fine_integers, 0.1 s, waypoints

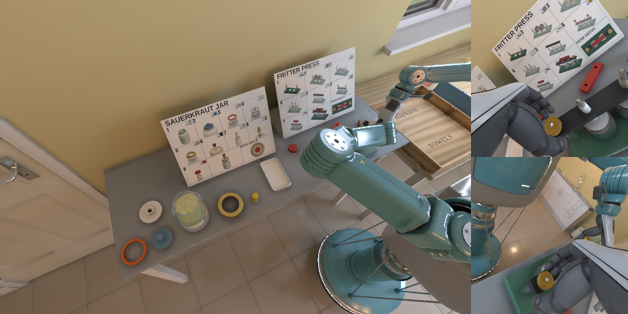R 448 -85 119, 1 -1 -100, -37 93 -1, 46, tips 15 16 124, 21 77 125, 4 77 125. L 453 116 118, -1 -1 -100, -99 -12 1, 47, tips 15 -16 124, 21 -78 126, 4 -78 126. Base. Camera 157 680 846, 50 -21 -84, -43 -90 -4
44789,-8529,11881,-5979,30779,-185,4646,1504,1576,12405,2117,7703,12524,390,7741,12541,45340,11574,11836,23481,-20741,13,4705,1531,-1567,12435,2103,-7780,12552,408,-7763,12564,0,0,0

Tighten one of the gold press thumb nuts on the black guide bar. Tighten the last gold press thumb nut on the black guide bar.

44868,-8537,11849,-18137,25619,-223,2545,1506,2789,12405,2118,6491,12524,391,6499,12540,45396,11577,11795,30003,-9344,-3,2497,1535,-2805,12435,2102,-6538,12553,409,-6428,12564,-31,-6,-4
